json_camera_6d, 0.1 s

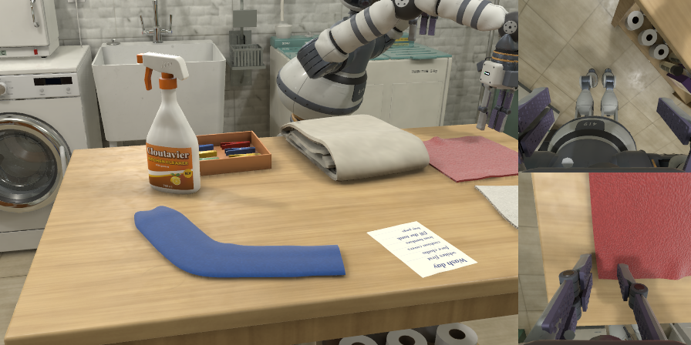R 569 -124 1320, -9 93 36, -96 1 -28, 32. L 461 -388 1535, 0 92 38, -56 32 -76, 120. Camera 1296, 0 -92 -39
{"right": {"position": [0.569, -0.124, 1.320], "rotation": [0.260, 0.376, -0.889, -0.961, 0.013, -0.276], "gripper": 0.032}, "left": {"position": [0.461, -0.388, 1.535], "rotation": [0.828, 0.214, -0.518, -0.560, 0.320, -0.764], "gripper": 0.120}}

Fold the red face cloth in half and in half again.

{"right": {"position": [0.569, -0.099, 1.330], "rotation": [0.269, 0.374, -0.888, -0.959, 0.018, -0.283], "gripper": 0.032}, "left": {"position": [0.461, -0.388, 1.535], "rotation": [0.828, 0.214, -0.518, -0.560, 0.320, -0.764], "gripper": 0.120}}
